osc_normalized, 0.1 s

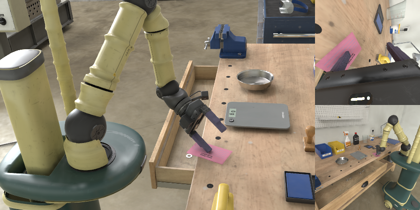R 401 154 223, 73 -48 -49, 40 -28 87, 108. Camera 505 -807 894, -24 84 -49, 97 23 -8

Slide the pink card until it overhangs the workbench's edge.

[-0.043, 0.016, 0.004, 0.003, -0.005, -0.030, -1.00]
